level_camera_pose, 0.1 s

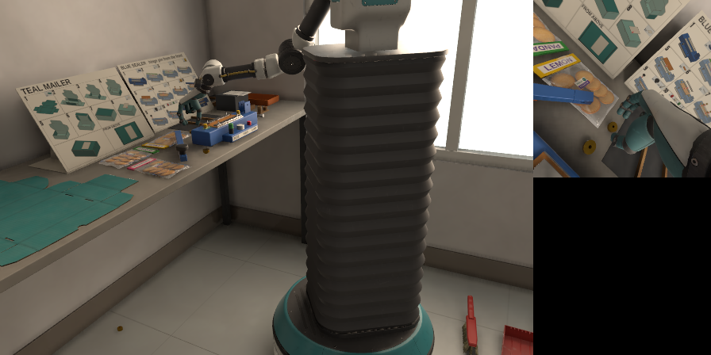R -317 449 1685, 0 100 0, -96 0 28, 37, tips 15 21 124, 23 73 125, 6 73 125, -10 40 66, -22 39 60. Base. Camera 1277, -2 38 92, 100 5 0
R421612671500600500404500528037t500500500i500500500m500500500r500500500l500500500 B500500500

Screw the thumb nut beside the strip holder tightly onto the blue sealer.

R421616672500600500404500528037
